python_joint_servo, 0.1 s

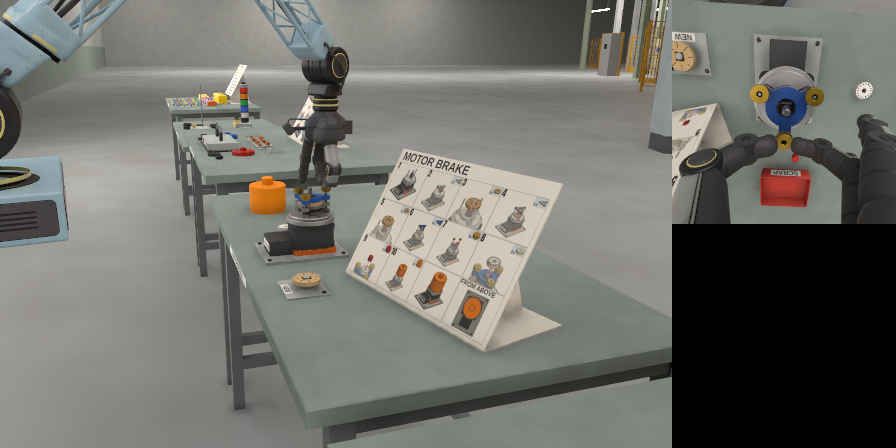R joints -1 40 19 96 -17 47 -56, 741 175 163, 0 0 -100, 12 99 0, 15, tips 0 -20 158, 30 102 173, 0 18 160, -30 96 176. Torso joints 530. Base. Camera 186 -1097 472, 40 87 -28, 91 -42 0
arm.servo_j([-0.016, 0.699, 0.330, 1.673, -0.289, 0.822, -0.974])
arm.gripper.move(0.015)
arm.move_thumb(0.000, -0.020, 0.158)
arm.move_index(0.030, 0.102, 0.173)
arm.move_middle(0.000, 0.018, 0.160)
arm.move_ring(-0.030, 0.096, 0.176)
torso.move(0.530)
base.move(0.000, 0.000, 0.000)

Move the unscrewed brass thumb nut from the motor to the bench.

arm.servo_j([-0.014, 0.689, 0.334, 1.670, -0.284, 0.835, -0.977])
arm.gripper.move(0.000)
arm.move_thumb(0.000, -0.003, 0.147)
arm.move_index(0.030, 0.102, 0.172)
arm.move_middle(0.000, -0.009, 0.143)
arm.move_ring(-0.030, 0.095, 0.176)
